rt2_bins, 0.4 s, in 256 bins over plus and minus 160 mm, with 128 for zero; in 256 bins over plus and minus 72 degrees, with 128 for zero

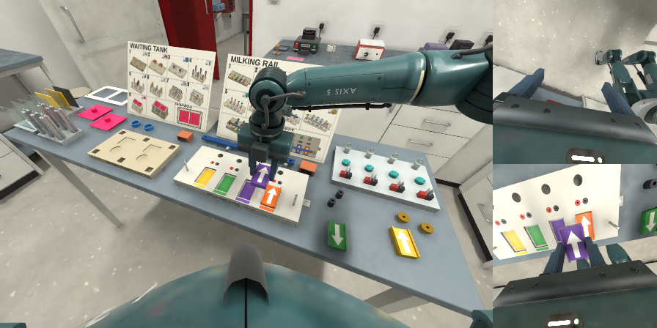R 428 -41 122, -1 -1 -100, -37 -93 1, 39. L 217 471 206, 0 0 -100, -19 -98 0, 110. Base. Head 0 45. Camera 110 0 474, 70 0 -71, 0 -100 0

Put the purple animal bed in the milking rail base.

0 139 150 93 128 128 128 187 128 128 128 128 128 128 0 128 128 128 128 128
